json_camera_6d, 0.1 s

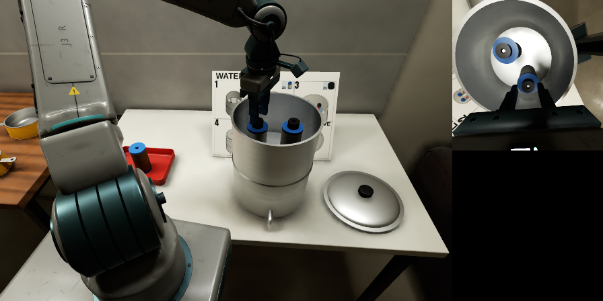R 82 -89 662, 4 73 68, -53 59 -61, 41. Base. Camera 679, -4 -73 -68
{"arm": {"position": [0.082, -0.089, 0.662], "rotation": [0.846, 0.338, -0.412, -0.532, 0.588, -0.610], "gripper": 0.041}, "base": [0.000, 0.000, 0.000]}

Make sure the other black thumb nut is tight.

{"arm": {"position": [0.081, -0.081, 0.669], "rotation": [0.845, 0.339, -0.413, -0.533, 0.588, -0.609], "gripper": 0.041}, "base": [0.000, 0.000, 0.000]}
